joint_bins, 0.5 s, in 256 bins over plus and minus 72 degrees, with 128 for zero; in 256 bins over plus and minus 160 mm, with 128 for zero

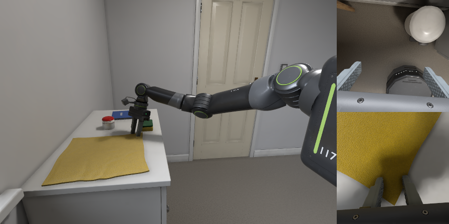R joints 38 56 52 59 -94 -59, 577 -595 967, 22 17 -96, 63 -77 0, 33. L joints 46 10 65 12 -110 7, 641 234 894, 0 0 -100, 0 -100 0, 110. Torso joints 744. Camera 515 220 1328, -11 -95 -30, -99 12 1

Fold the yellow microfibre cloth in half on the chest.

124 129 136 131 128 133 31 128 128 128 128 128 128 255 128
